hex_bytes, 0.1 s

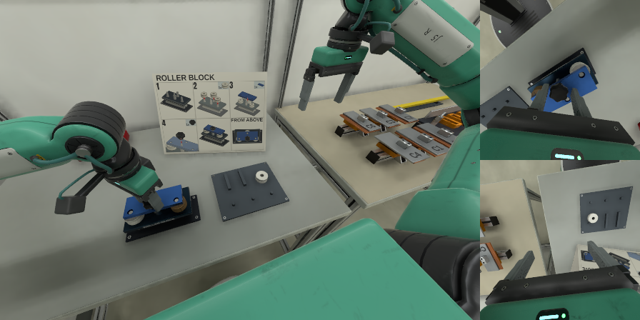R 219 198 411, 0 100 0, -93 0 -36, 110. L -222 353 201, 0 100 0, -91 0 42, 46. Base. Camera 463, 0 72 70, 100 0 0

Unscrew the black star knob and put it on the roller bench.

8017FB8018008008000008008008007FA7F9803EF7800800800
